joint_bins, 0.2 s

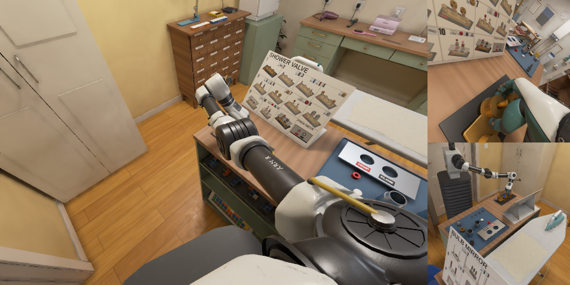R joints 60 6 25 -25 -109 130, 538 -383 64, 0 0 -100, -75 -66 0, 47, tips 12 15 124, 24 78 126, 5 77 126, -10 43 56, -22 42 51. Torso joints 405. Base. Head -25 50. Camera 66 -36 643, 57 -27 -77, -42 -91 0

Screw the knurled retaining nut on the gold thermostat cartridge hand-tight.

111 127 159 119 125 101 171 129 122 128 128 134 128 129 135 128 128 127 130 128 128 130 128 128 128 128 128 128
